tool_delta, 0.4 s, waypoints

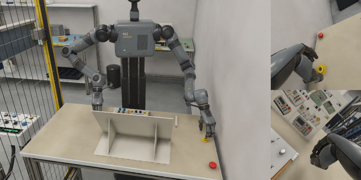R -233 772 1187, -1 100 0, -1 0 -100, 14, tips 17 31 123, 25 62 124, 6 61 124, -14 43 56. L 409 804 1024, -1 100 0, -34 -1 94, 51, tips 16 -13 124, 27 -81 125, 6 -81 125, -13 -41 67. Camera 863, 0 45 89, 100 0 0

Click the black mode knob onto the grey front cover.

R566483501500500445486t503525491i499489496m500487493r500499501 L501500500500500500501t500499500i500500500m500500500r500500500
